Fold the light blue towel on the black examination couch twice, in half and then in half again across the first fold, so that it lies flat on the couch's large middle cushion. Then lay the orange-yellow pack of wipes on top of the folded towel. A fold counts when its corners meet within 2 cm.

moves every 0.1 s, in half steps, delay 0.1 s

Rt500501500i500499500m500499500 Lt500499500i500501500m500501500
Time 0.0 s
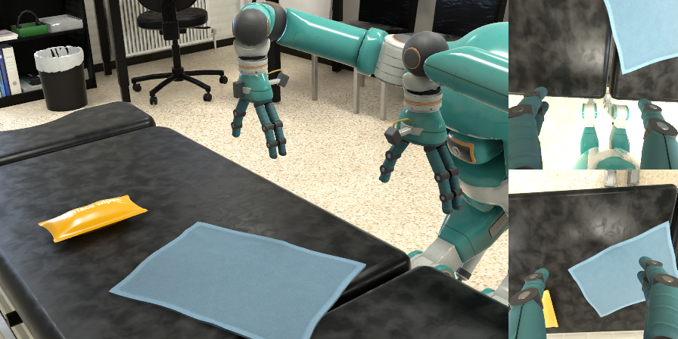C524 R494621561500600500558500419126t500425646i512574647m488574647e503575633 L564623497500600500440500580126t500575645i512426647m488426647e614577444

R493504496500496500500t500509500i500491500m500491500 L490504505500496500500t500491500i500509500m500509500
R484510491500490500500t500512500i500488500m500488500 L475508516500492500500t500488500i500512500m500512500
R467520484500482500500t500511500i500489500m500489500 L450518529500484500500t500489500i500511500m500511500
R452530480500474500500t500508499i500490499m500490499 L428526542500474500500t500491500i500511500m500511500
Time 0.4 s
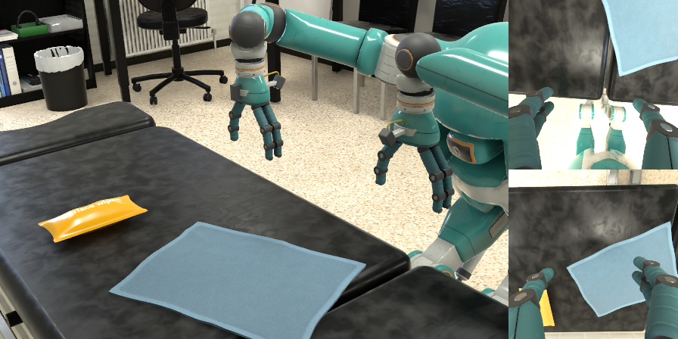C524 R490623559500600500564500423109t500436646i512562647m488562647e502576631 L558625501500600500435500576110t500564646i512437647m488437647e608578447

R443536475500470500500t500507500i500489500m500489500 L413530550500470500500t500493500i500511500m500511500
R439536472500468500500t500506500i500489500m500489500 L410530551500470500500t500494500i500511500m500511500
R444534471500470500500t500506500i500488500m500488500 L415530551499470502500t500494500i500511500m500511500
R449530475499472502500t500507500i500489500m500489500 L422528546499472502500t500494500i500511500m500511500
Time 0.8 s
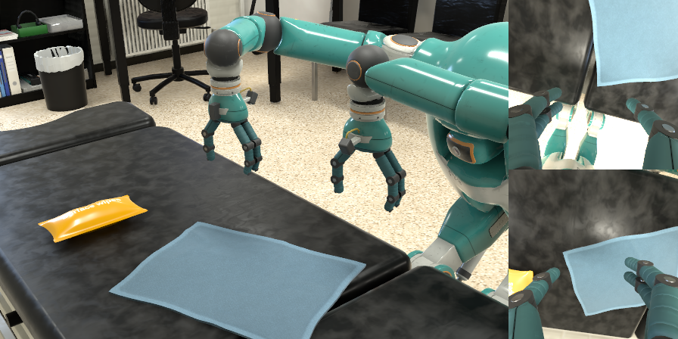C524 R478631553501600500580499440089t500444646i512550647m488550647e499580623 L539632511501600500419501559090t500556646i512449647m488449647e591581459

R461524483499478502500t500507500i500489500m500489500 L440522535499478502500t500493500i500511500m500511500e458502546
R474516488499486502500t500508500i500488500m500488500e495504482 L462512523501486502500t500492500i500511500m500511500
R488506492499492502500t500509500i500488500m500488500e498496491 L480506511t500491500i500512500m500512500
R495500496t500509500i500488500m500488500 L493502504500498500500t500491500i500512500m500512500
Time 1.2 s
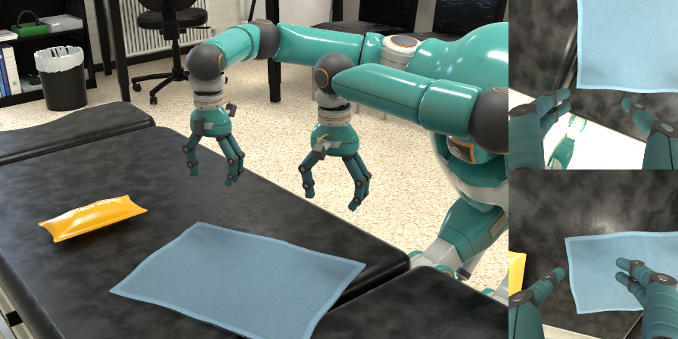C524 R471635550500600500587500451067t500452646i512537647m488537647e498582619 L530635517500600500413500550069t500548646i512462647m488462647e584581466

Rt500509500i500495500m500495500 Lt500491500i500506500m500506500
Rt500509500i500495500m500495500 L500500500t500491500i500506500m500506500
Rt500512500 Lt500489500
Rt500501500 Lt500496499i500502499m500502499
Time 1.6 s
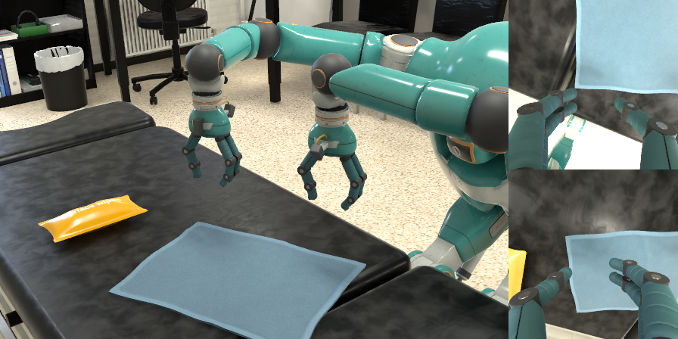C524 R471635550500600500587500451049t500463646i512530647m488530647e498582619 L530635517501600500413501549050t500537646i512470647m488470647e584581467

Rt500508498i500492498m500492498 Lt500492498i500508498m500508498
Rt500505500i500499500m500499500 Lt500495500i500501500m500501500
R500506500t500510499i500494499m500494499e496520499 L500506500t500492499i500505499m500505499e499514498
R501522498501500498500t500516497i500491498m500491498e490554497 L500520500t500485497i500510498m500510498e493540496
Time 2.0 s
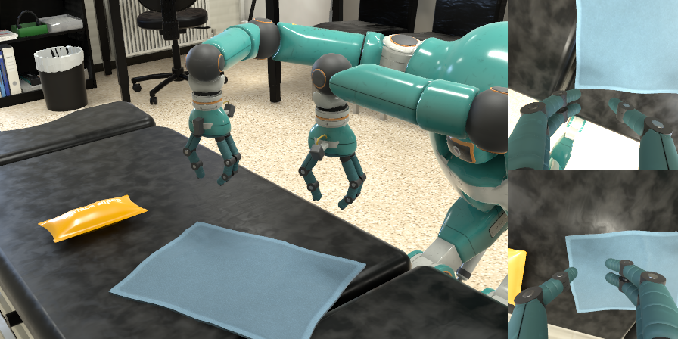C524 R471635550500600500587500451038t500471645i512526646m488526646e498583619 L530635517500600500413500549039t500529645i512474646m488474646e584582466

R501540498t500501500i500502500m500502500e487584496 L500538500t500499500i500498500m500498500e490560491
R498552499t500496501e485596496 L498550499t500503501e488572490
R498556499e487598496 L499556498e488576490
R500550500e489584495 L500550500i500496501m500496501e488566490
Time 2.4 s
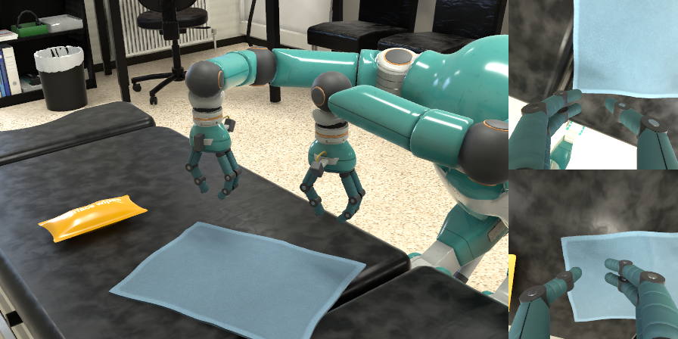C524 R471646550501600500587500451037t500472645i512526646m488526646e495603618 L529646517501600500413500549037t500528645i512473646m488473646e581597464

R500544500e489576495 L500542500e488560492
R500540500e490576493 L500538500e488560492
R500534500e490574493 L500536500e487556494
R502522501e488566490 L501524502e487550494
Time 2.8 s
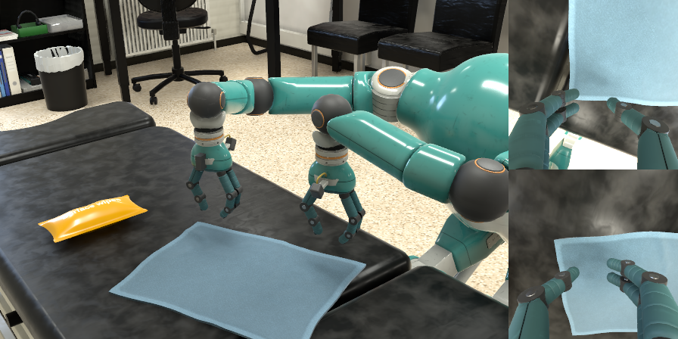C524 R471655550501600500587500451039t500471646i512527646m488527646e493620617 L529655517500600500413500549040t500529645i512472647m488472647e579610463

R502506501499500502500e493546490 Le490530497
Re498518493 L500496500
L502496501499500502500
hold
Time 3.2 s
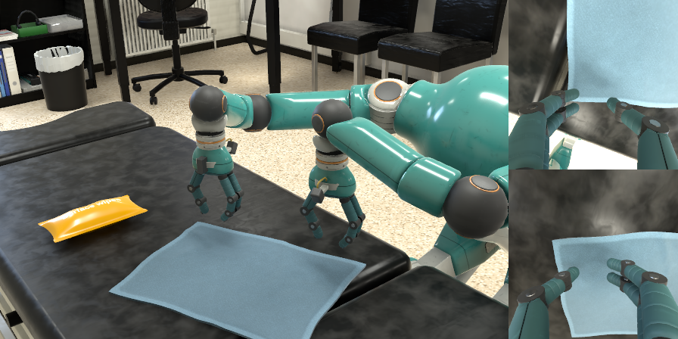C524 R471655550499600500587500451039t500471646i512527646m488528646e492625616 L530655517500600500413500549040t500529645i512472647m488472647e577614462

hold
R500504500 L498504499
R499518504 L497518503
R498538506501500498500 L496536505
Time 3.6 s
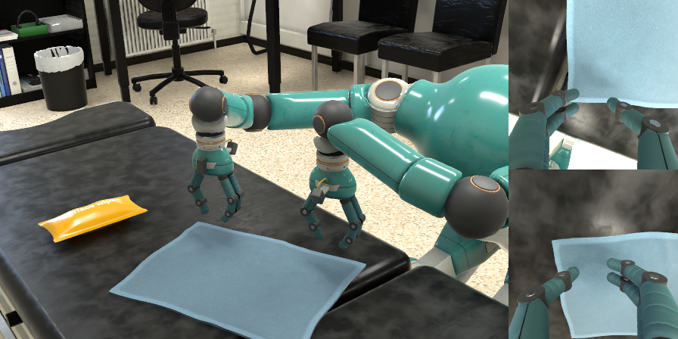C524 R471657550500600500587500451040t500471646i512528646m488528646e492626616 L529657517500600500413500549040t500529645i512472647m488472647e577615462

R498552508 L496550507
R498554506 L496554507
R499548504 L498550506
R499538502 L499538502
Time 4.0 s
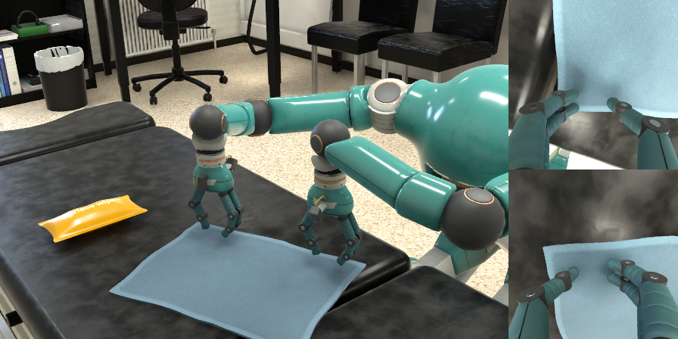C524 R471668551501600500587500451040t500471646i512528646m488528646e493631619 L529668518500600500413500549040t500529645i512472647m488472647e577621463

R499524502 L499522502
R499516502 L499512502501500498500
R499512502 L498512499
R499510502 L498510499t500501500
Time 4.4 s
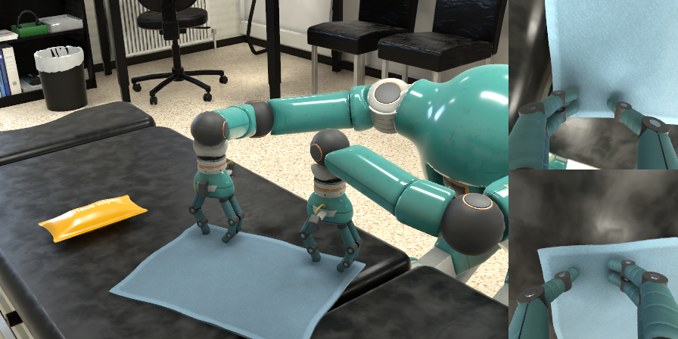C524 R471669551500600500587500451040t500471645i512528646m488528646e493631619 L529670518501600500413501549040t500528645i512472646m488472646e577622463

R499508502i500500501 L500508500
Rm500501501 L500506500
hold
Ri500501501
hold
Lt500502501i500501501
R499508504 L499506502
R499506516 L500506515
R499506533 L499506533m500500501
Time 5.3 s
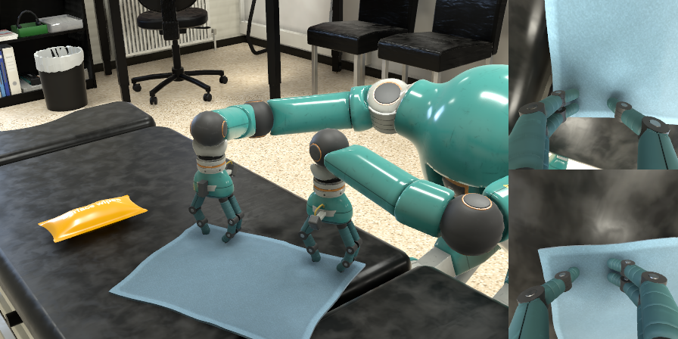C524 R471669552500600500587500451040t500471645i512528647m488528647e493631621 L529670519501600500413501549040t500529646i512472647m488472646e576622464

R497506555 L497504555501500502500
R494506571 L497504570
R495504577502500499500 L496504578
R496504578t500499500 L498504580i500499500
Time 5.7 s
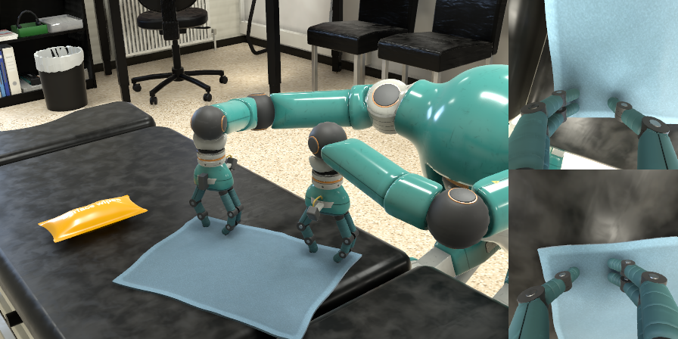C524 R470669564500600500587500451040t500471645i512528647m488528647e496627633 L528670531500600500413500549040t500530646i512473647m488472647e570622473

R497504576 L497504576500498500500
R497504570 L497504568
R498504551 L498504551
R499504531t500498501m500500501 L499504533
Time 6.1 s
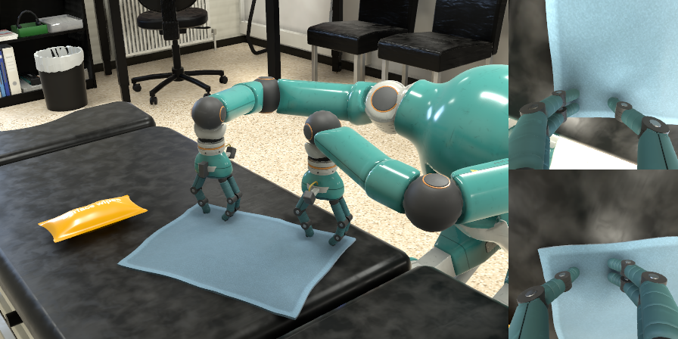C524 R469669579500600500587500451040t500471645i512528647m488528647e501621645 L527670546500600500413500549040t500530646i512472647m488472647e565621484

R499504516i500500499m500499500 L499504516t500500499i500499499
hold
R499504502t500499500
hold
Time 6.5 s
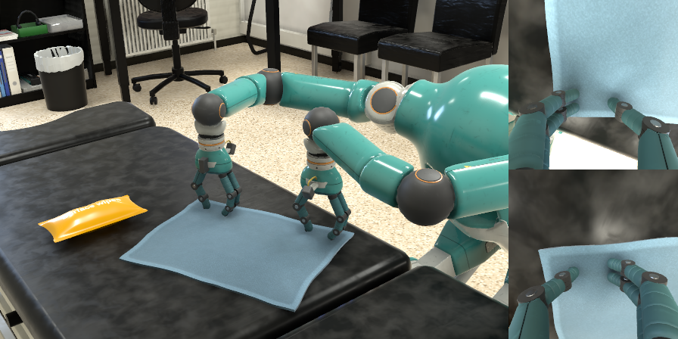C524 R469669581500600500587500451040t500471646i512528646m488528647e502619647 L527670549500600500413500549040t500529645i512472646m488472647e565621486

R499502502 L500500500
R499488502i500500501 L500486500t500500501i500500501
R502470499 L499470498t500498500m500503499
R525456486 L490458478t500500501m500500499
R551454473t500501500 L482456455e512462472
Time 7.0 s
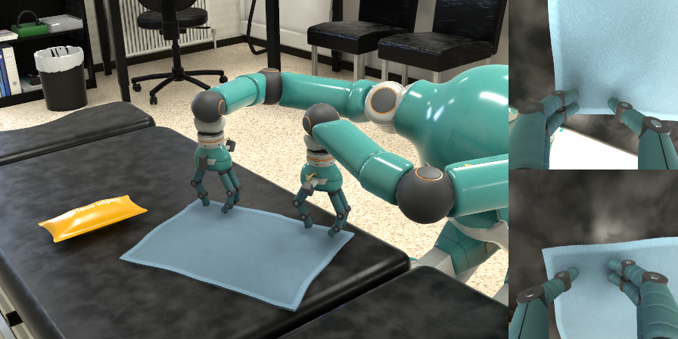C524 R470665581501600501587500451041t500470646i512528647m488528647e502618646 L527665548500600500413500549040t500529645i512472647m488473647e565618485

R573472463 L474472438e517460463
R585488456 L470488429e517478461
R590498453500498500500 L468498424e517496461
R588498452 L468498424
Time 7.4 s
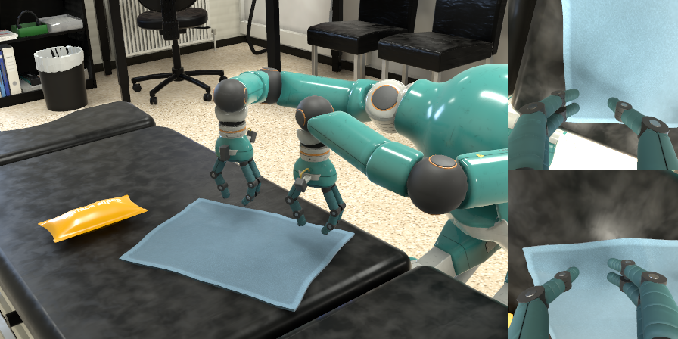C524 R486659573500600501587500451040t500471646i512528647m488528647e500619642 L521660534500600500413500548041t500530646i512472647m488472646e569613477

R588496454e480506459 L468498424500500500500
R590498455e482490455 L468498424
R590498453e479494444 L468498424
R588496452e477500435 L467498426
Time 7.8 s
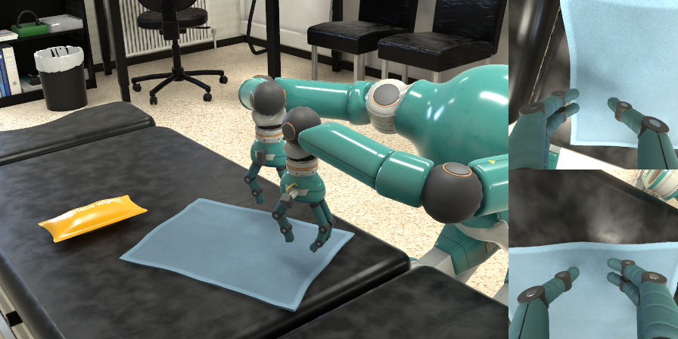C524 R506659563499600501587501452040t500471646i512528647m488528647e495620632 L514660517500600500413500549041t500530646i512472647m488472646e572612471

R588498454e479496427 L469500427
R587498456e483490420 L469496427
R580498460e487488421 L472498432
R568498465e492492425 L475500443
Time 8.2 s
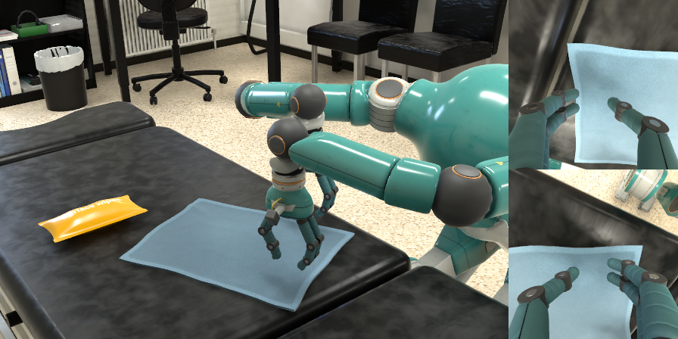C524 R525658553500600501588501452040t500471646i512528647m488528647e492618614 L508659501500600501413500549041t500530646i512472647m488472646e574612468

R549498474 L482498460
R529498485 L490498476
R512500493 L495500488
L499500498500500500500
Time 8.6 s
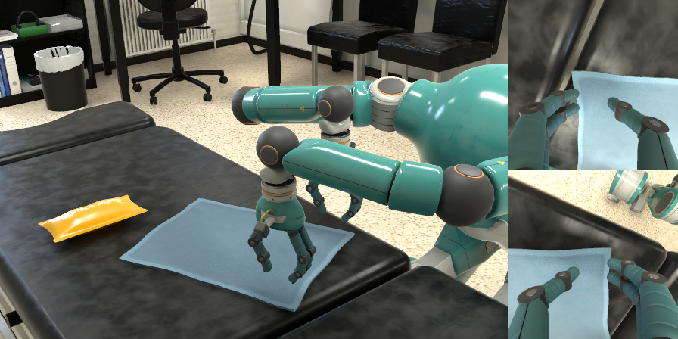C524 R535658549500600501587500451040t500471646i512528647m488528647e491618605 L505659493500600500413500549041t500530646i512472647m488472646e574612468

R500500500 L500500500
hold
R500502500 L500502500
R498514499 L503514497
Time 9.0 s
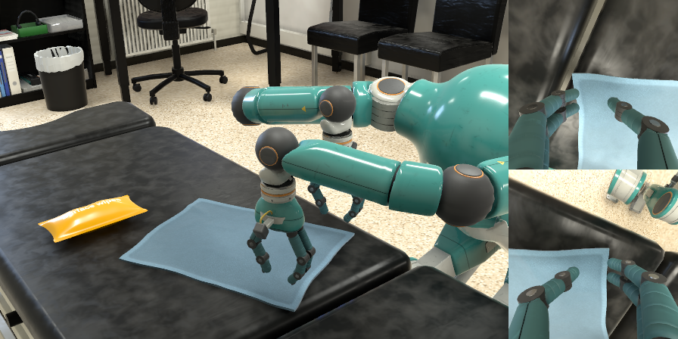C524 R535658548500600501587500451040t500471646i512528647m488528647e491618606 L504659493500600500413500549041t500530646i512472647m488472646e574612468

R497526497 L505526491
R497536497498500501500 L505538489
R499542498 L505544491
R498536499 L504538495
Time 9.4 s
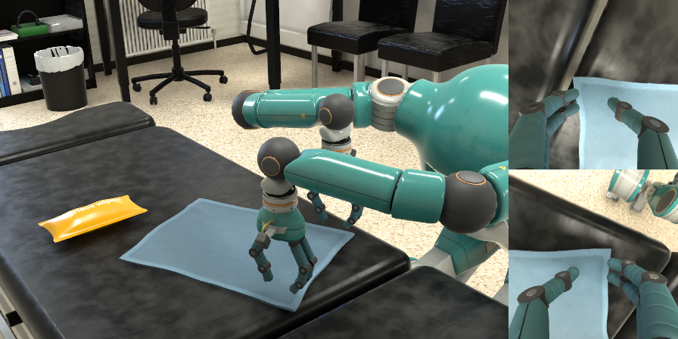C524 R534664548500600500587500451040t500471646i512528647m488528647e491622607 L505665491500600500413500549041t500530646i512472647m488472646e575616466

R498528499 L501528496
R500516500 L500518500
R500508500 L500510500
R500506500 L500510500m500500501
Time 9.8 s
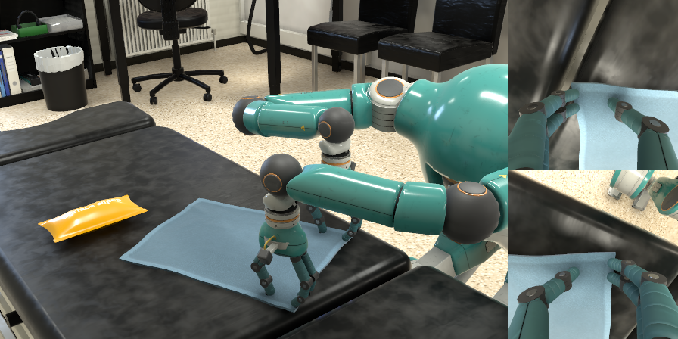C524 R534669548500600499587500451040t500471646i512528647m488527647e491625607 L506670491500600500413500549040t500530646i512472647m488472646e575618465

R500506500m500501500 Lt500499499
hold
L500508500
Lm500499501
Rm500502500 L500508500500500500500
Ri500500499
hold
Rt500505500i500496500m500497501 Lt500496500i500504500m500504500
Rm500496501 Li500505500m500505500
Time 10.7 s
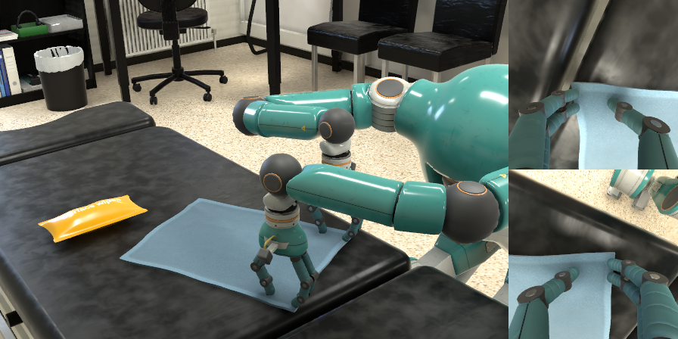C524 R534669548500600499587500451039t500471646i512527646m488527646e491625607 L506670491500600500413500549039t500529645i512472646m488473647e575618465

Rt500505500
Rt500505500i500496500m500495500 Lt500496500i500505500m500505500
Rt500505500i500495500m500494500 Lt500496500i500504500m500505500
Rt500505500 Li500504500m500505500
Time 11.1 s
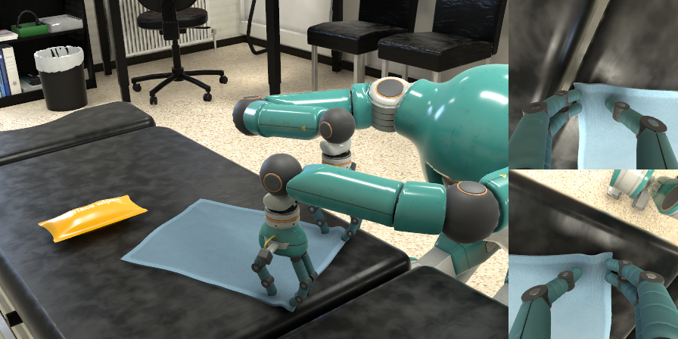C524 R534669548500600499587500451029t500477646i512523646m488523647e491625607 L506670491500600500413500549029t500524645i512478646m488478646e575618465

Rt500505500i500496500m500495500 Lt500496500i500504500m500505500
Rt500505500i500496500m500495500 Lt500496500i500504500m500504500
Rt500505500i500496500m500495500 Lm500504500
Rt500505500i500496500m500495500 Lt500496501i500504501m500504501
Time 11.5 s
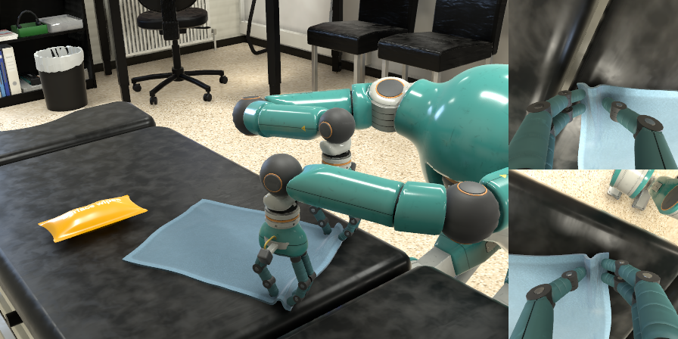C524 R534669548499600499587500451018t500482646i512518646m488517647e491625607 L506670491500600500413500549021t500520645i512482646m488483646e575618465

Rt500505500i500496500m500495500 Lt500496501m500504501
Rt500505500i500496500m500495500 Lt500496500i500504500m500504500
Rt500505500i500496500m500495500 Lt500495500i500505500m500505500
Rt500505500i500496500m500495500 Lt500494500i500505500m500505500
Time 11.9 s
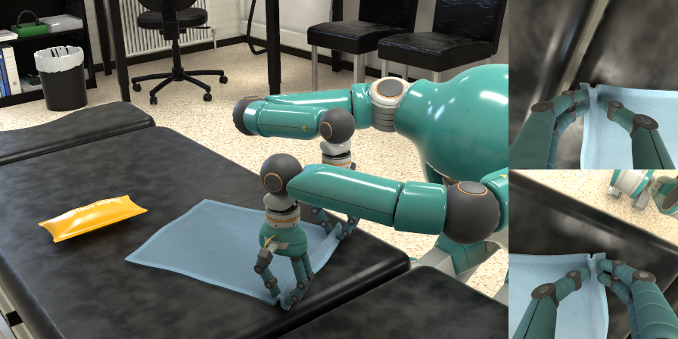C524 R534669548499600499587500451008t500488645i512514646m488512646e491625607 L506670491500600500413500549013t500517646i512486646m488487646e575618465

Rt500505500m500495500
Rt500505500i500496501m500495500 Lt500495500i500504500m500505500
Rt500505500m500495500 Lt500495500i500505500m500505500
Rt500500499i500496501m500494500 Lt500494500m500505500
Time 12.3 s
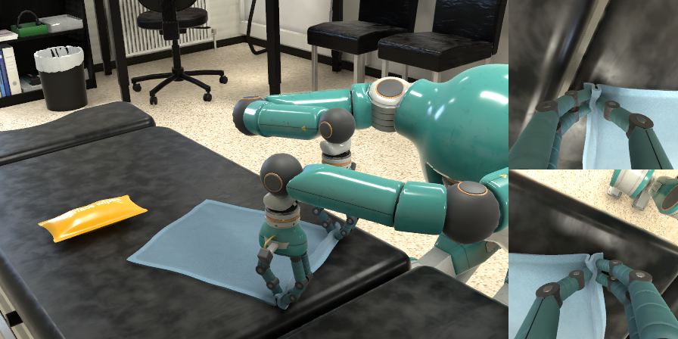C524 R534669548499600499587500451003t500490646i512511647m488510647e491625607 L506670491499600500413499549004t500512646i512490647m488492647e575618465

Rt500500499i500494499m500499499 Lt500499500i500505500m500505500
Ri500493499 Li500506500m500506500
Ri500493499 Lm500502499
Rt500501500 Lt500499499i500507499
Rt500509496i500493496m500492497 Lt500496499i500503499m500503499
Rt500519491i500486493m500485494 Lt500487495i500509496m500510496
Rt500526485i500480489m500479490 Lt500478490i500515492m500517493
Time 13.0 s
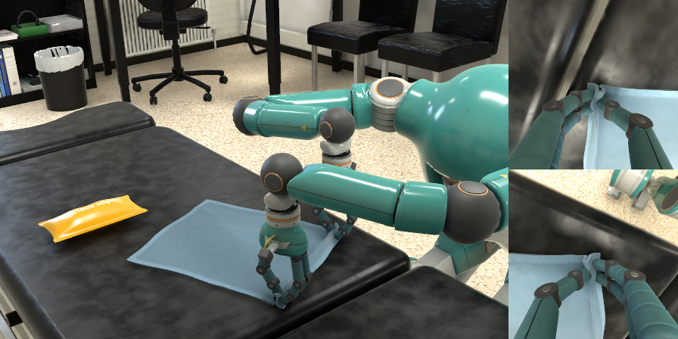C524 R534669548500600499587500451001t500489646i512507647m488508646e491625607 L506670491499600500413499549002t500513646i512494648m488493647e575618465

Lt500472485i500521489m500522489
Rt500524486m500482491
Ri500481490 Lt500474485
R500502500 L502506499
R502490501 L505494497500500500500
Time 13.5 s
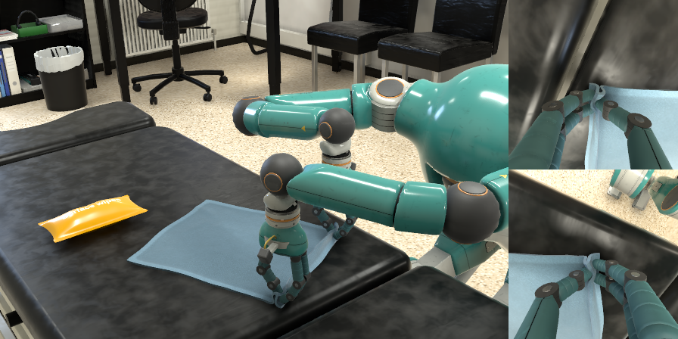C524 R534669548500600499587500451000t500491645i512507646m488507646e491625607 L506670491499600500413499549000t500511646i512495647m488496647e576618465

R504474499500498500500 L507478496499498502500
R507448496 L510450495498498506500
R510428495500498500500e502446480 L514426496497498510500
R515420492500498500500e501432482 L519418493497498510500
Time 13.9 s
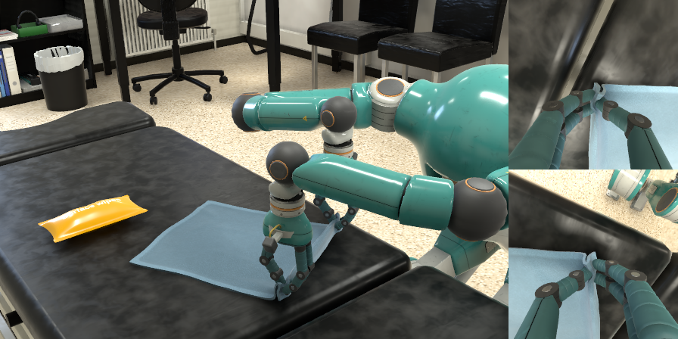C524 R536659547500600499588500453000t500491645i512507646m488507646e491618604 L508660490495600499412496548000t500511646i512495647m488496647e578613462

R519418491500498500500e505434474 L526418491497496510500
R524422488500496500500e511432470 L530420488499496510500
R529424485500494500500e513432468 L535426487499496510500
R529432485500494500500e513444468 L535434487499496510500
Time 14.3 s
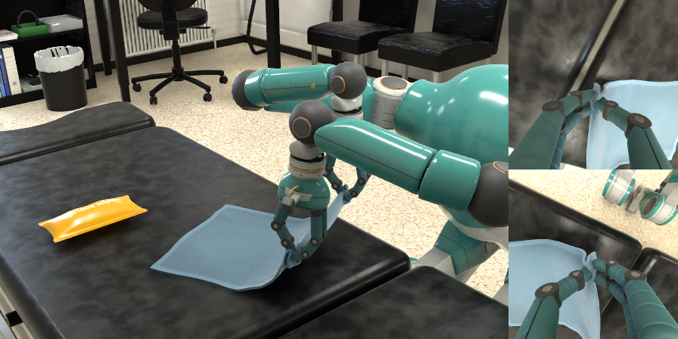C524 R541641544500600499590500455000t500491645i512506646m488507646e493603598 L514642488487599497411490545000t500511646i512495647m488496647e585604456

R527446487500496500500 L532446488500496508500
R520462489e515456485 L524460490499496504500
R512476495500498500500 L514476494499498502500
R504488499 L505488497
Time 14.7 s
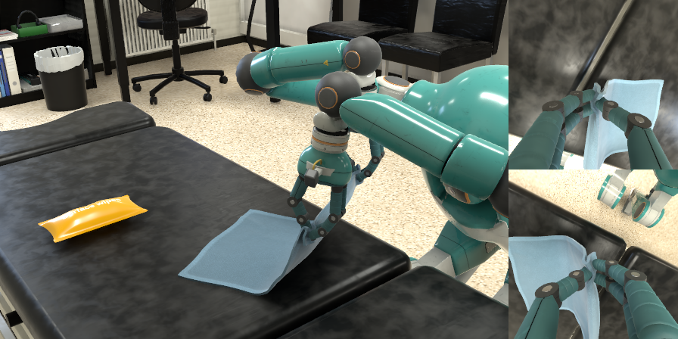C524 R546632542500600498590500457000t500491645i512506646m488507646e496594594 L519633486483598496411486543000t500511646i512495647m488496646e590601452

R501498498
hold
hold
R500500500
hold
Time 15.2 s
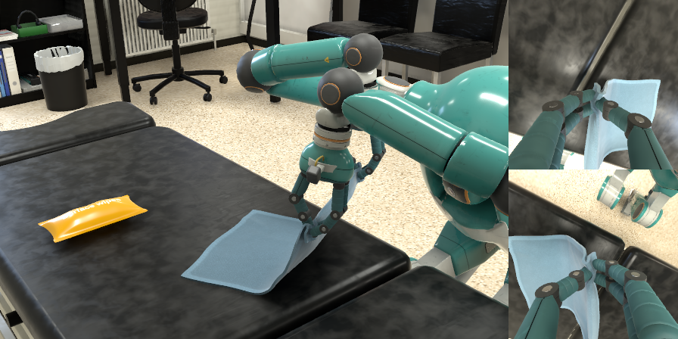C524 R546632542500600498591500458000t500491645i512506646m488507646e496594594 L519633486483598496411486543000t500511646i512495647m488496646e590601452

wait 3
R485506508 L485506510
R465512519500502500500 L467512520
R443518532 L443518534501502502500
R428526540502504501500 L428524542
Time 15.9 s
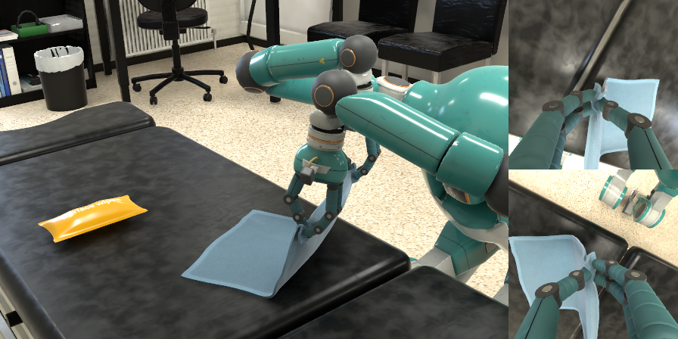C524 R541634545500600498590499457000t500491645i512506646m488507646e494597602 L514635489483598497411486543000t500511646i512495647m488496646e584601457

R425536543 L426534541501502504500
R428542540e502524586 L429542538502502507500
R436548534 L436550534502502509500
R442554529 L443556532501500511500
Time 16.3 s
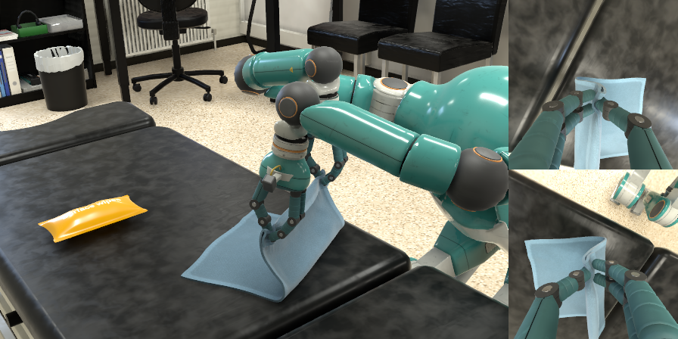C524 R525642553500600499589500455000t500491645i512506646m488507646e494603621 L498643497479598499412482545000t500511646i512495647m488496646e574606468

R446554528 L446554528501500511500
R451550526500500500500 L451548526501500511500
R463538519 L463538519
R476524512 L478526512501500504500
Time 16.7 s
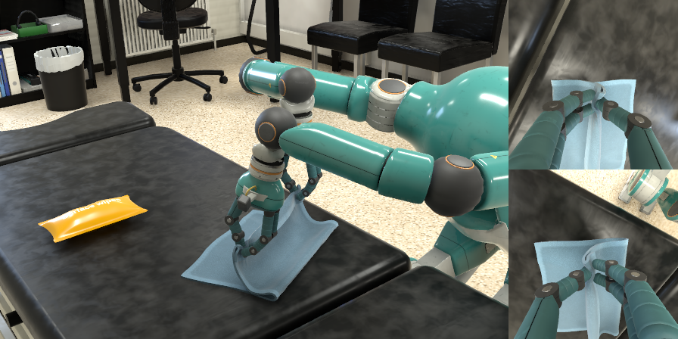C524 R513653559500600500589500455000t500491645i512506646m488507646e496607631 L487654503473596499414476545000t500511646i512495647m488496646e570611475

R490510505 L490510505
R498504501 L498502501499500502500
hold
R500500500
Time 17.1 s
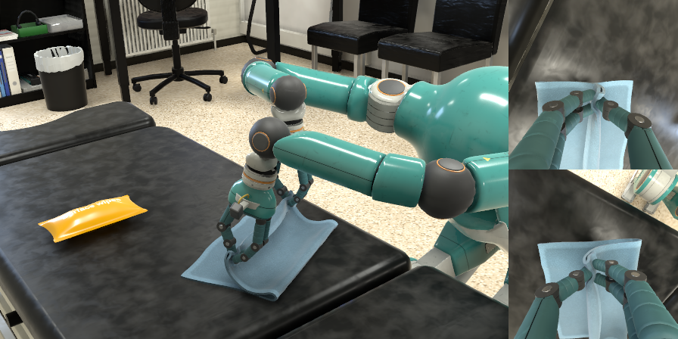C524 R511655560500600499590500455000t500491645i512506646m488507646e497608633 L485656504471596499414475545000t500511646i512495647m488496646e569612475

L500500500
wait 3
R490504505 L490504507501500502500
R480510511 L476508512501500504500
R468518518500502500500 L465516519501500504500
